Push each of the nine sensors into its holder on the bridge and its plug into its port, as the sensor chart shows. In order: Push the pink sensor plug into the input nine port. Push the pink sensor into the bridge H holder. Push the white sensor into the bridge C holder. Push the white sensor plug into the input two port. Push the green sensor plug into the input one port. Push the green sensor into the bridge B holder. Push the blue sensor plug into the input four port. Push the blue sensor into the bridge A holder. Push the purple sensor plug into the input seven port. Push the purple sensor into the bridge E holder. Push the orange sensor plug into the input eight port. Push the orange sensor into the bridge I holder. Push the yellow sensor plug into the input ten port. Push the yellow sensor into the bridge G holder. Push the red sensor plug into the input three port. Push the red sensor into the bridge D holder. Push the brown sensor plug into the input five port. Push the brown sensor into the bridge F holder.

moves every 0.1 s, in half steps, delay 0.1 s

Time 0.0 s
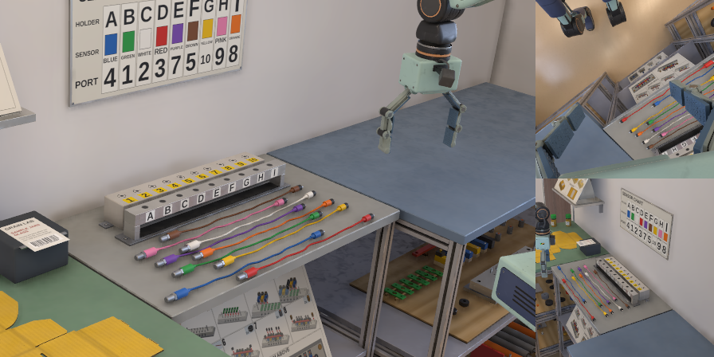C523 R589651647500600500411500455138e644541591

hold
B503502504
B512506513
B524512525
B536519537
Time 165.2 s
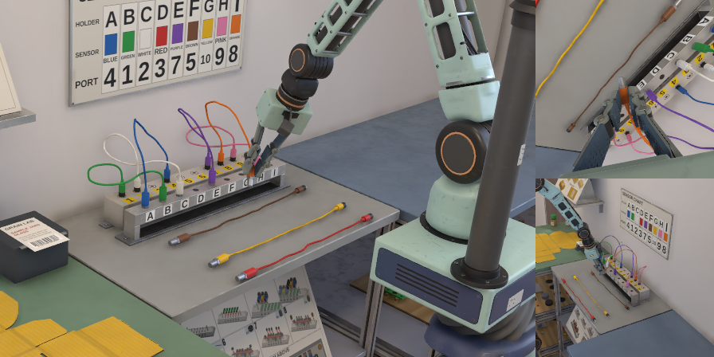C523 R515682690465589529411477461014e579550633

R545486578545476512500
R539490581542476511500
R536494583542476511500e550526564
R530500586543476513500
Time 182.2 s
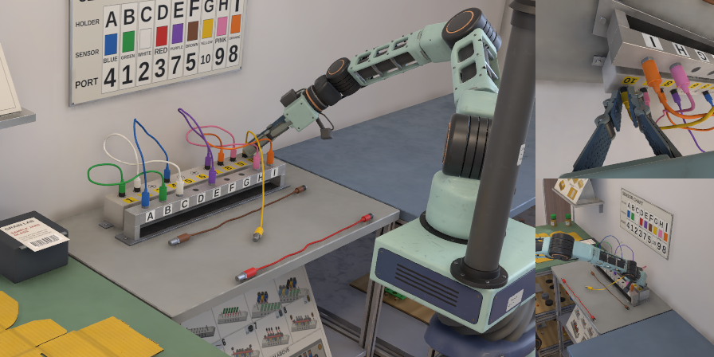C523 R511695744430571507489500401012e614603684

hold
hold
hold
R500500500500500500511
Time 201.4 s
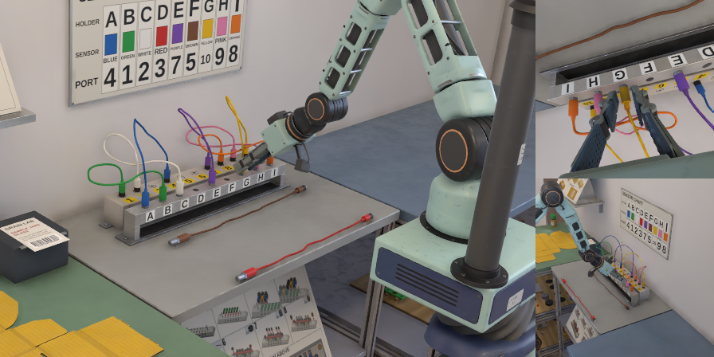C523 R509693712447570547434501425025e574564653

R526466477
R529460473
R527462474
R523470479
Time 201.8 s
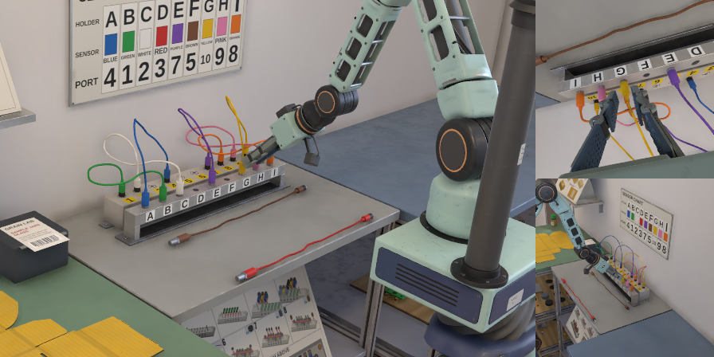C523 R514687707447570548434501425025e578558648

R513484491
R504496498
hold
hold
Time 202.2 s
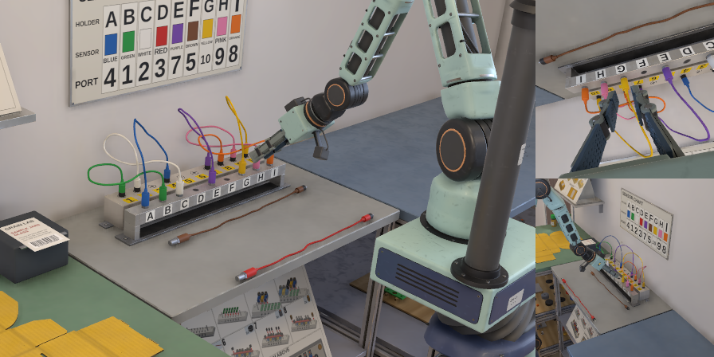C523 R517683704447570547434501425025e582554644

R515492494501490486505
R533486489503480471500
R548488488502474462500
R558496489502472458500
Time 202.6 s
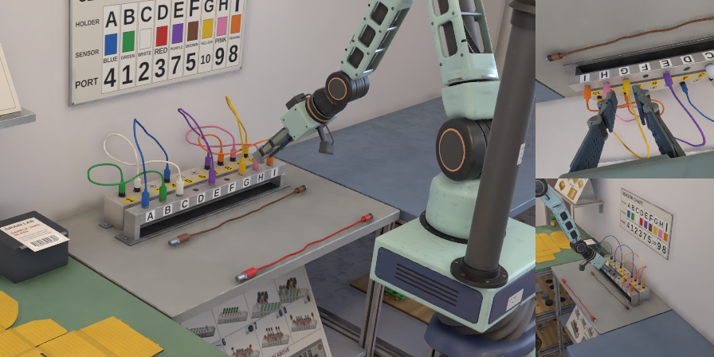C523 R522681703452577543443510419030e585551638

R561500492501470456500
R563502491501470456500
R562506494503470455500
R558508494503470455500
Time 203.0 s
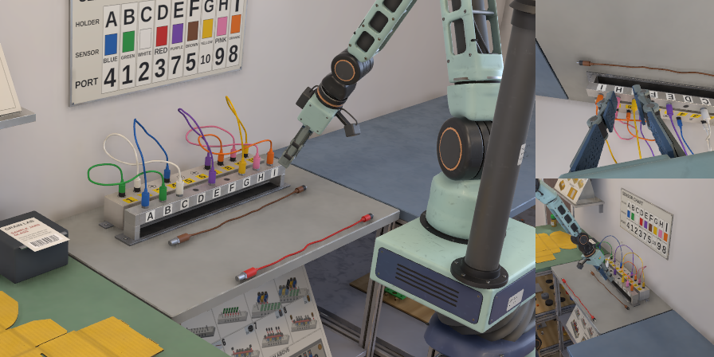C523 R536681701471589536469527409030e590548635

R558510494501470456500
R560512493501470456500
R557514492502472458500
R555516493504472457500
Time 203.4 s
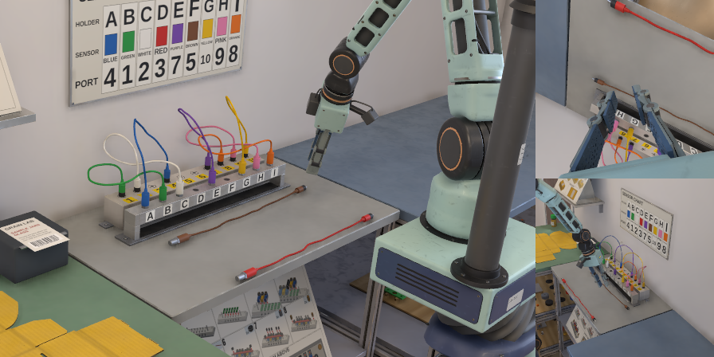C523 R547683700490594533497533406030e589548635

R555520493503470455500
R555522493503470455500
R555522493503472455500
R553524492503472455500
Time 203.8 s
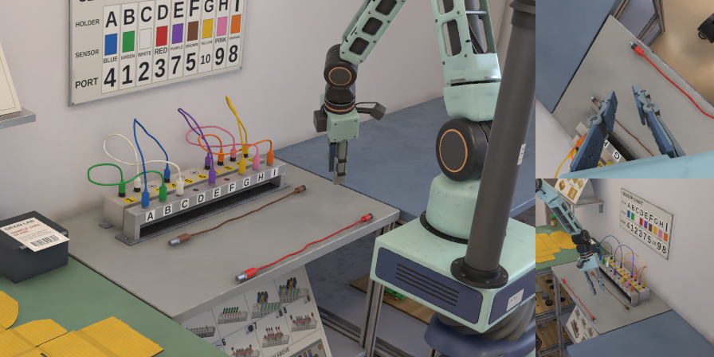C523 R559687698513592536529531410030e583550635

R551530493503470455500
R548534492502470458500
R544540492502470458500
R536542494504472457500
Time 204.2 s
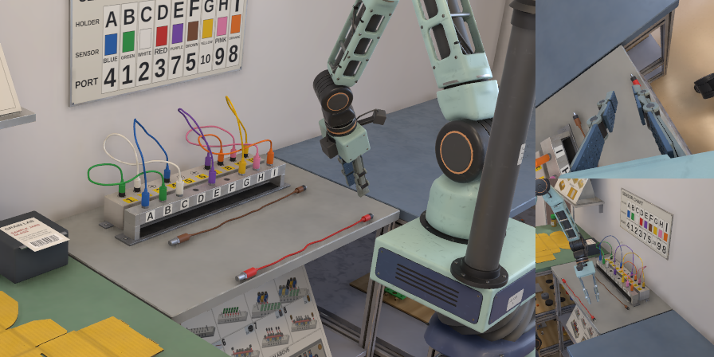C523 R572694696535583544560516422030e570557640

R520538496502476462500
R508530498503480471500
R502516499503488485500
hold
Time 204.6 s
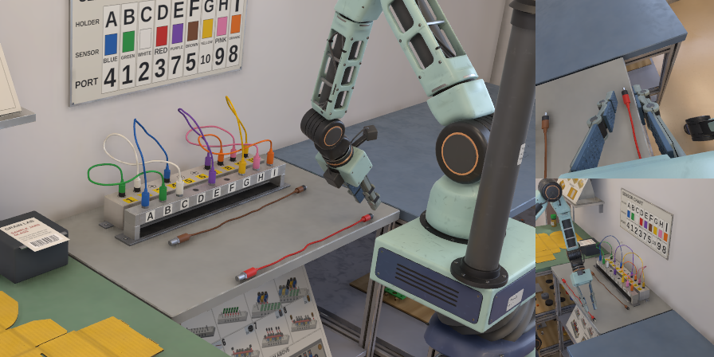C523 R576701696546572552574501433030e560565644

hold
hold
R503518505497502499492
R504532512
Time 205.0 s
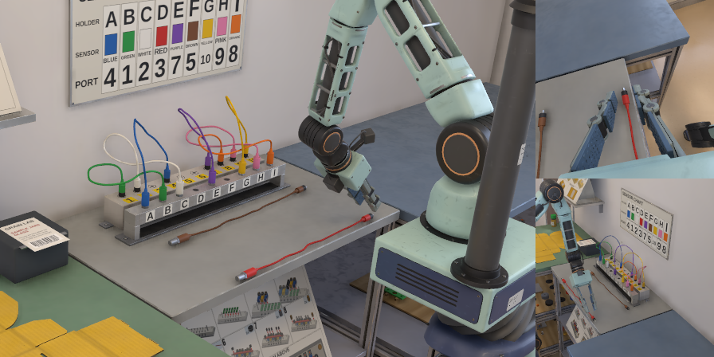C523 R576702696547571553575500434030e558568645

R503534514
R503530510
R502524504
R500520500
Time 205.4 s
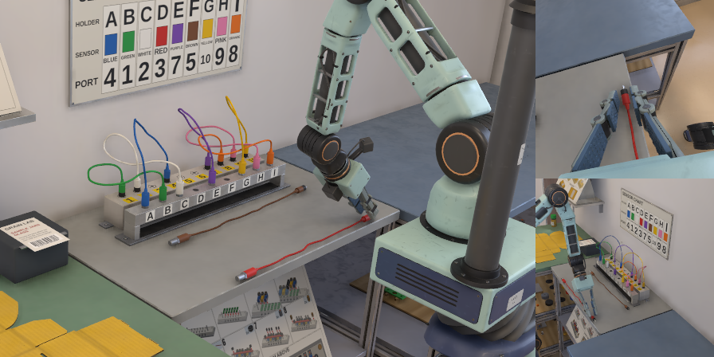C523 R577708698548571552575499433022e555572648

R499514498e499510512
R500508500
hold
hold
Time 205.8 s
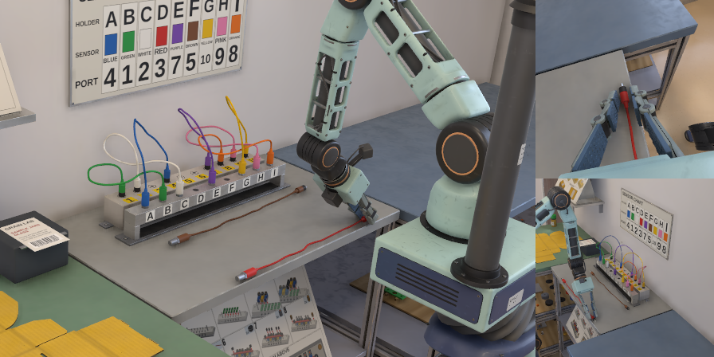C523 R577711698547571553575499433022e554575650

R500506500498500501490
R500506500498500501490
R500506500498498501490
R500506500498498501481
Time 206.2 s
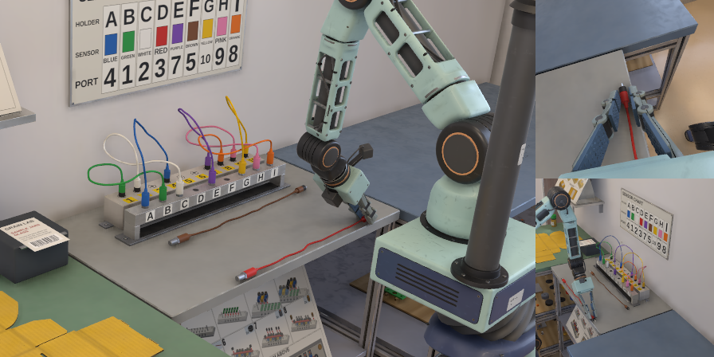C523 R577711698547571552575499433014e554575650

hold
hold
hold
hold
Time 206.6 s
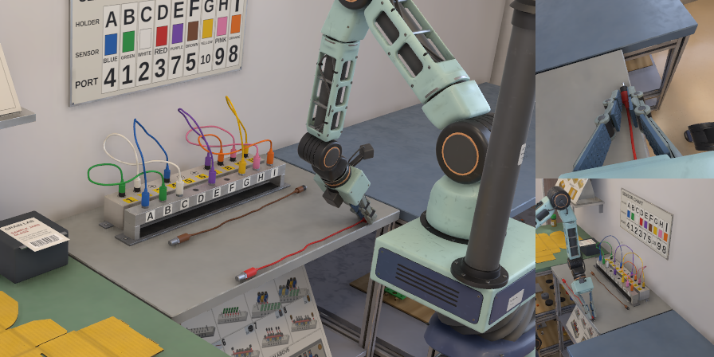C523 R577711698547571553575499434013e555575650

hold
hold
hold
hold
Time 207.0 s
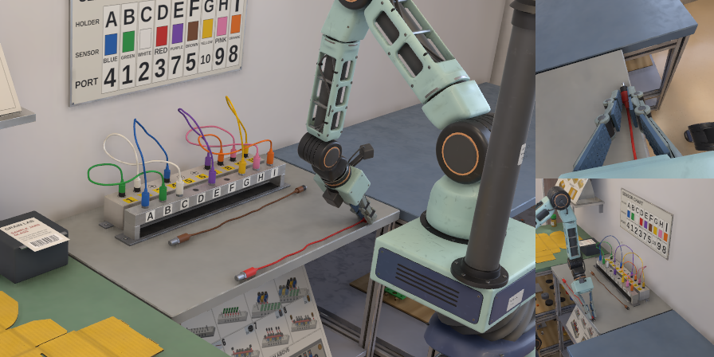C523 R577711698547571553575499434012e555575650

hold
hold
hold
hold
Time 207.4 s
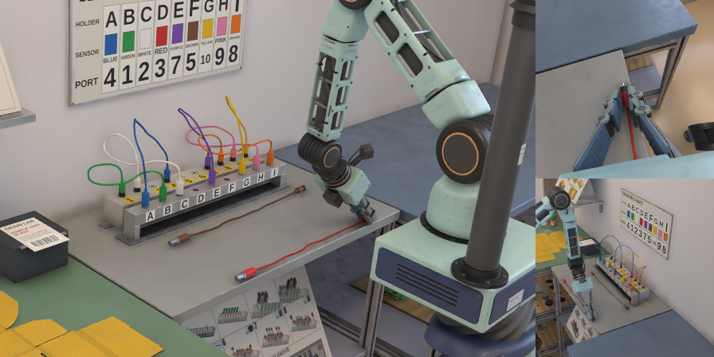C523 R577711698547571553575499434012e555575650

hold
hold
R496498502499502503500
R495470503494510519500
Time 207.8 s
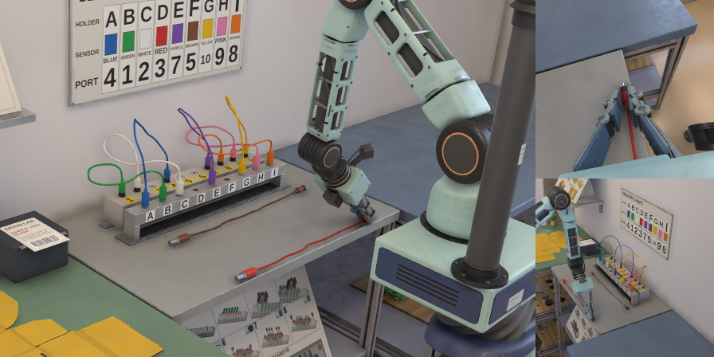C523 R577711698547571552575499434012e555575650

R493432504490520537500
R481404499485528549500
R461394496484530554500
R438398495483530557500
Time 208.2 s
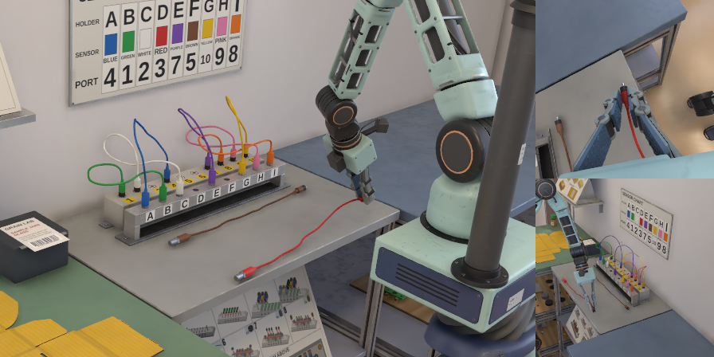C523 R574696698532586540561513422012e572558644

R422406494483532557500
R409420492483532557500
R401434490483530557500
R395444486484530559500
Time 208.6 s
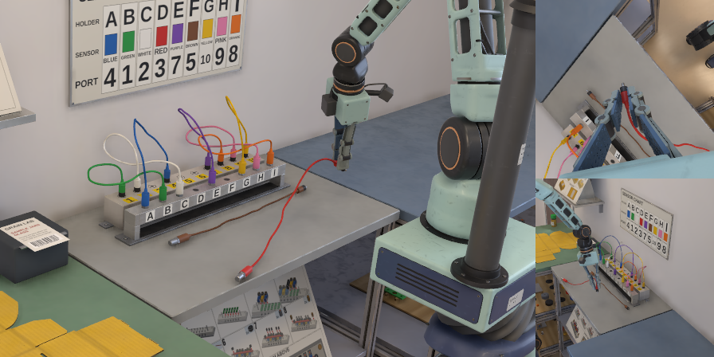C523 R554675696497597524529524407012e595545630

R390454486484530559500
R386464487484530559500
R383474486484530559500
R379484486485530560500e552524558
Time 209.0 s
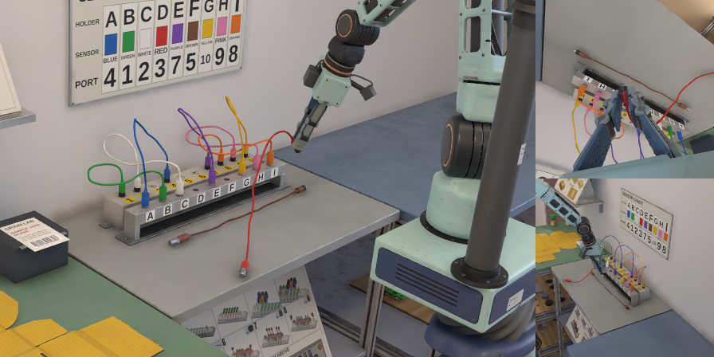C523 R533668693466592518501520402012e600545630

R377490487484530559500
R380496488486526551500
R377504487490520540500
R377514487494512523500
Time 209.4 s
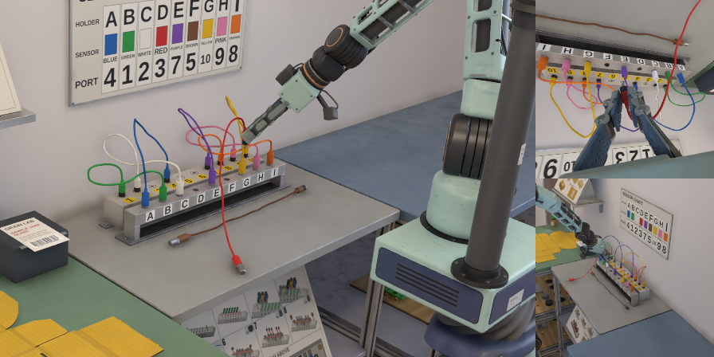C523 R503667690436574520474504404012e608555650

R376524490
R379536490499500503500
R384548492
R395564495
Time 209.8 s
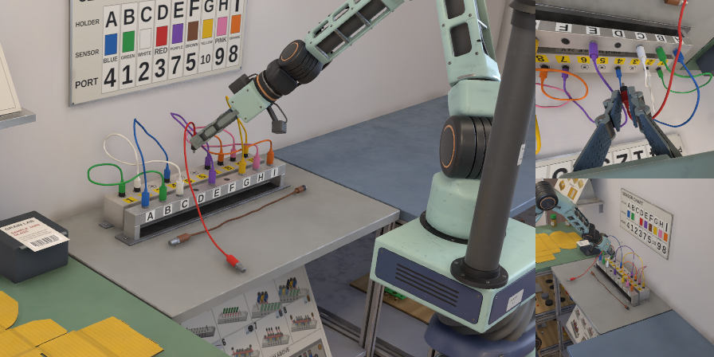C523 R478674689433572520472501404012e586564658

R410572497
R435566497
R462548500
R484526500
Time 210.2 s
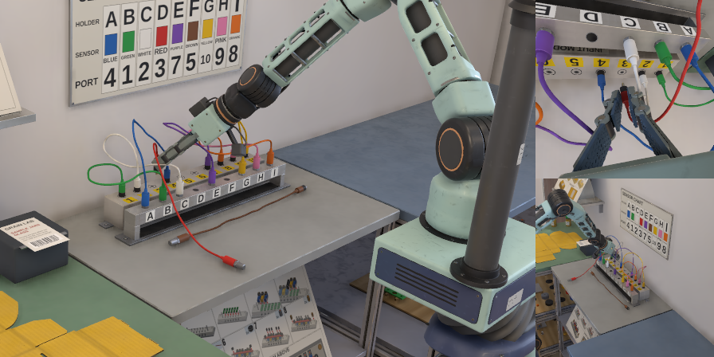C523 R463688688433571520472501404012e571575663

hold
hold
R499500498
hold
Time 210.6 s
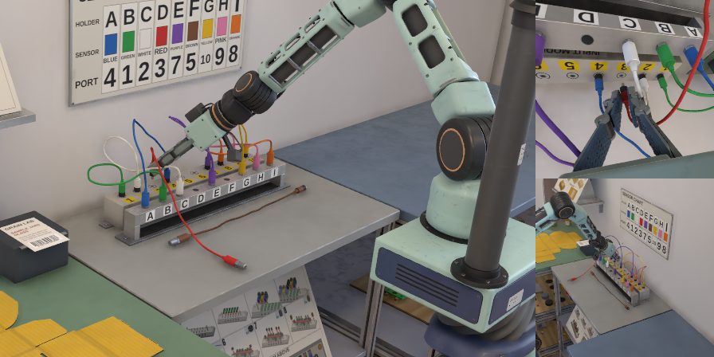C523 R463689688433571520472501404012e571576664

hold
hold
hold
hold
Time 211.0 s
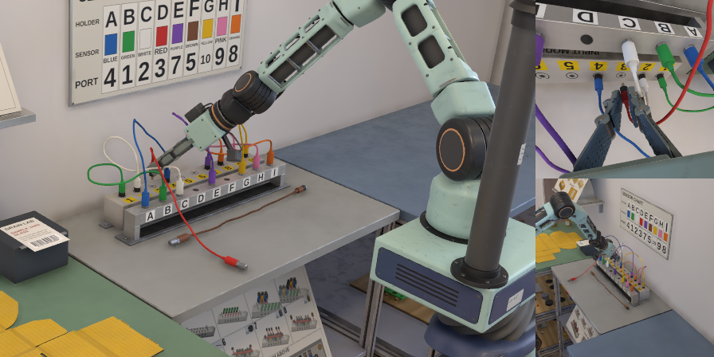C523 R462689688433571520472501404012e571576663

hold
hold
R502508499e506510511
R504514498
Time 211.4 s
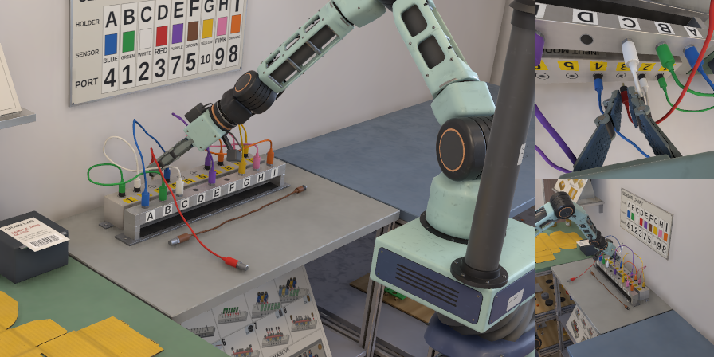C523 R463689688433571520472501404012e571577664

R503516501501500502500
R500514500
R500514500
R500512500
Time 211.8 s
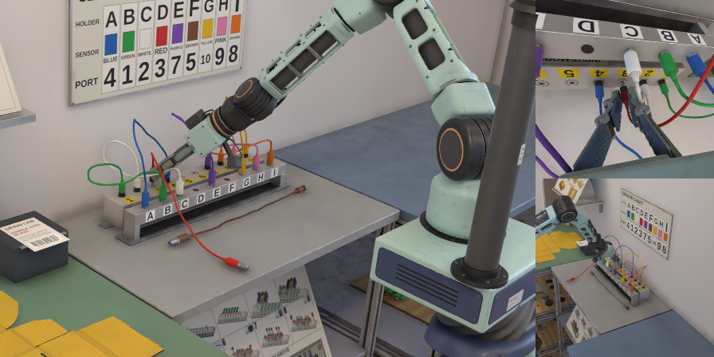C523 R463693688432571521472501404012e572580667

R500514500
R502516499
R502520499
R504524498
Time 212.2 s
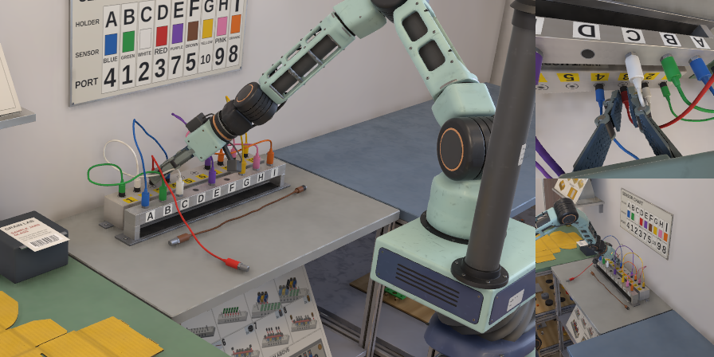C523 R463694688432570521472502404012e572583669

R504528498
R502532499
R502526499
R504522498
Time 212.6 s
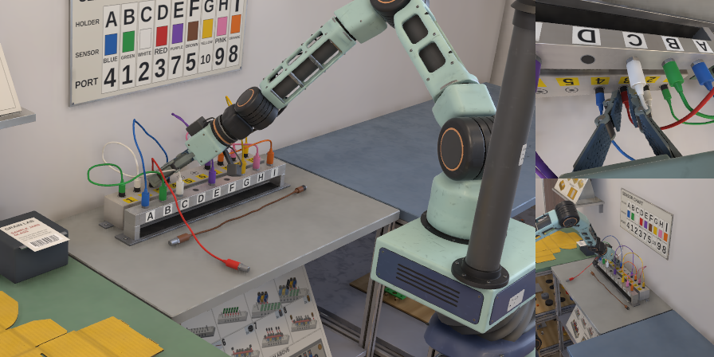C523 R463695688431569521472502404012e573585671

R502514499
R502506499
R502500499
R502496499
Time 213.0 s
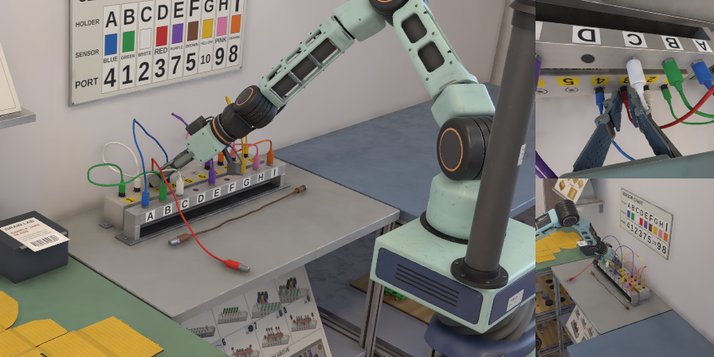C523 R463695688432570521472501404012e572583669

hold
hold
hold
hold
R500500500
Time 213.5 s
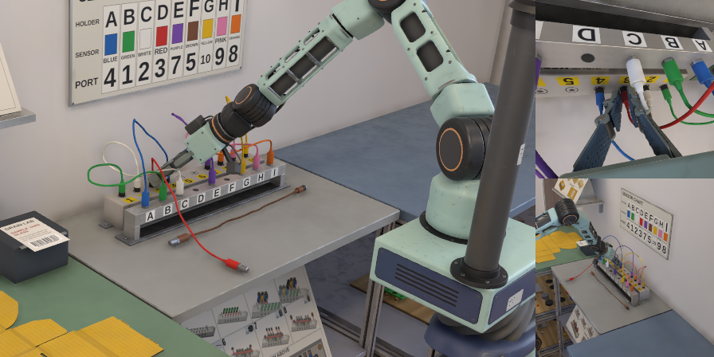C523 R463695688432571520472501404012e572583669

hold
hold
hold
R500500500500500500511
hold
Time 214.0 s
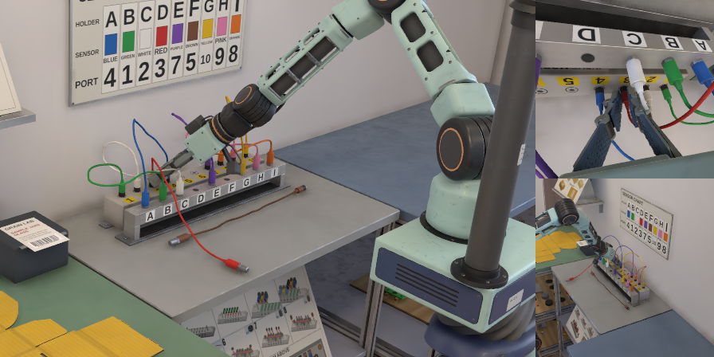C523 R463695688432571520472501404012e572583669

hold
hold
R501494497
R501480497
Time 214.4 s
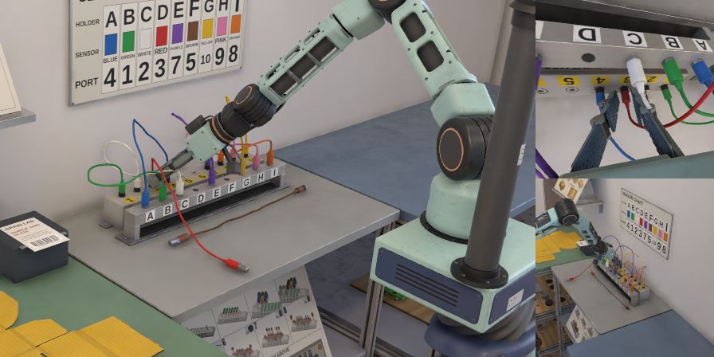C523 R463695688432571520472501404024e572582668

R505464497
R515450494502502499500
R532438492
R551430484
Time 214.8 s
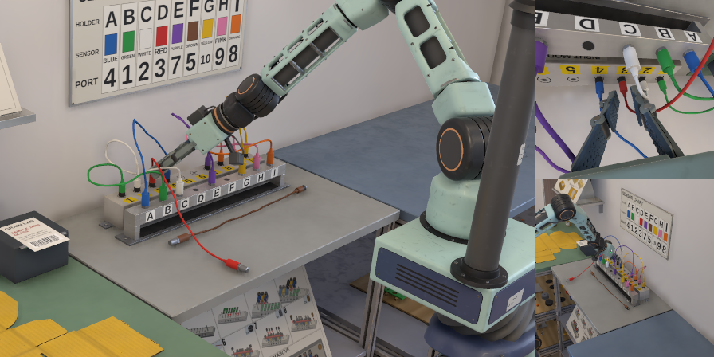C523 R465686687433571521472502404024e575573662

R565426481
R570424478
R560436481
R533466489
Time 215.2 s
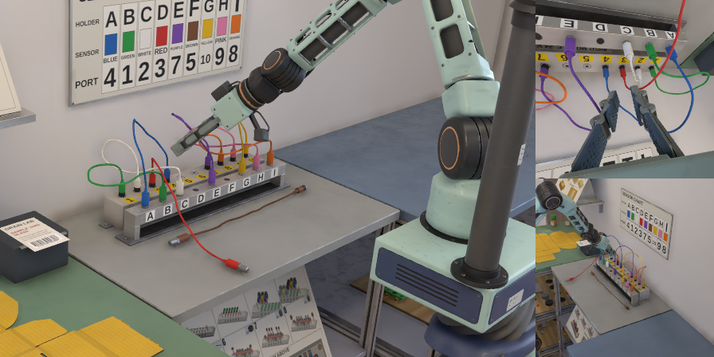C523 R479670683433571522471502404024e589558652

hold
hold
hold
R512498489493500488507
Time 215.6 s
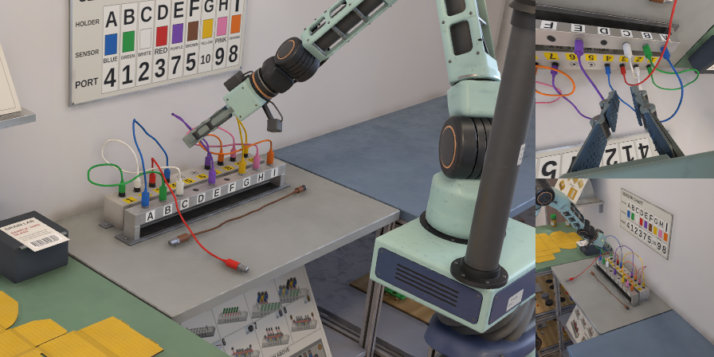C523 R481668682433571522471502404024e590557651

R523494479489502479500
R522486470488504474500
R525494466487504473500e443470399
R522498461487506471500e455484422
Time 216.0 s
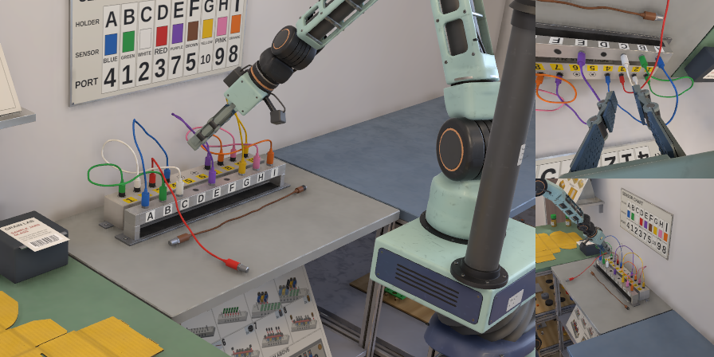C523 R486667677444582516470499405031e579549631

R529510457486506466500e460494442
R529518448484506461500
R527526440481508456500
R528534437479508452500
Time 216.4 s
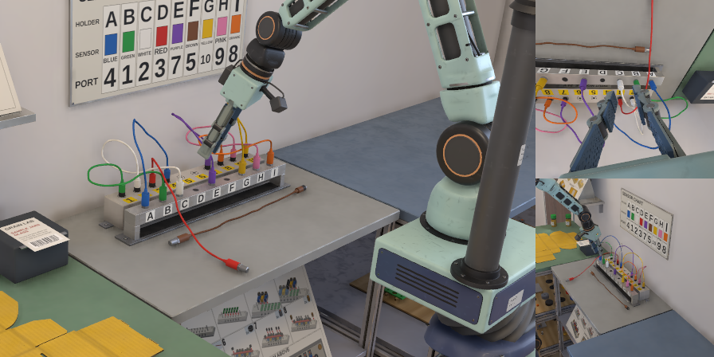C523 R492669667468594508465496406031e570549622

R526538438479506452500
R524542439479506452500
R521544441480508454500
R519548442480508454500
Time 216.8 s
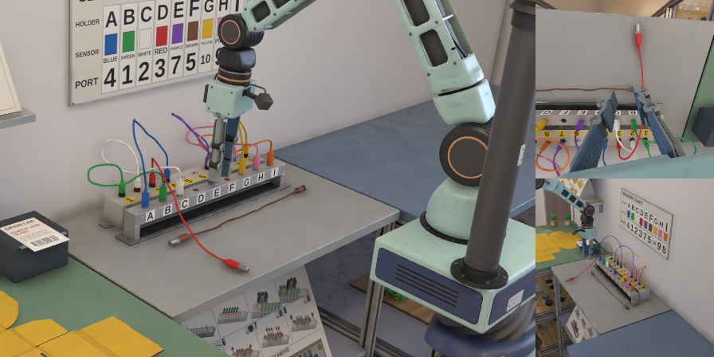C523 R497676655498600495459495409031e560555622

R517550443478506455523
R514554447478506455500
R514558449479506457500
R513562457479506457500
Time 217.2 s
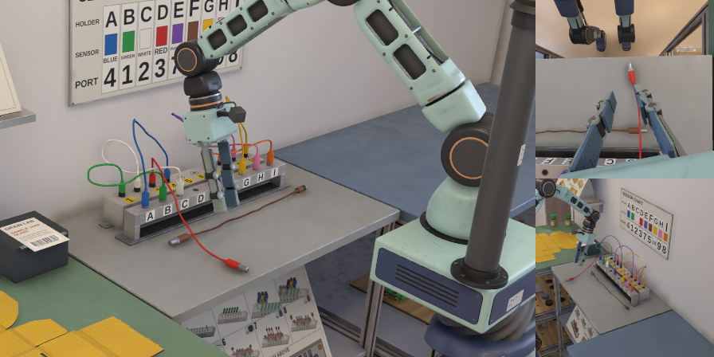C523 R500687643532592479453496412040e542570625

R509562466479506457500
R502552478483506464500
R501536490488506474500
R501516497493502488500
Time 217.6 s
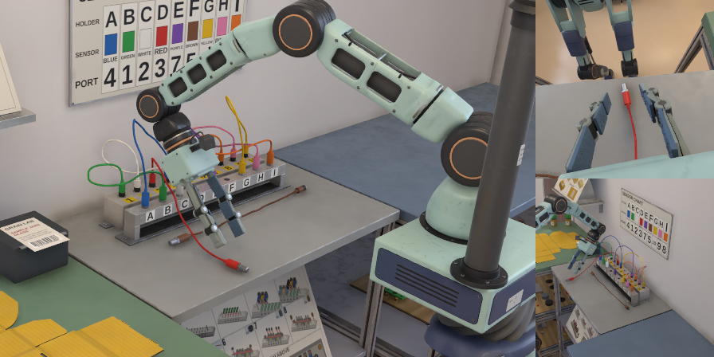C523 R502700635559572464448500415054e526600631

hold
R500500500
hold
R503504501500502500470
